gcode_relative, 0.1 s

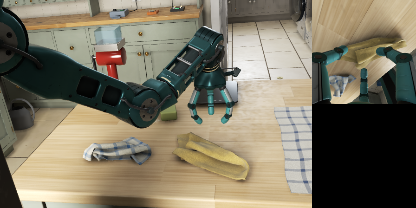R 537 -305 990, -12 0 -99, -99 -7 12, 70, tips 0 -50 152, 35 20 152, -34 20 152. Camera -380 -378 1466, 88 23 -41, 20 -97 -11

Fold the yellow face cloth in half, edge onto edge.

G91 G1 X-0.6 Y5.7 Z-4.2 A0.0 B1.0 C0.0 S58.8
M100 (thumb) 0.0 4.0 0.0
M100 (index) -2.8 -1.6 0.0
M100 (middle) 2.8 -1.6 0.0
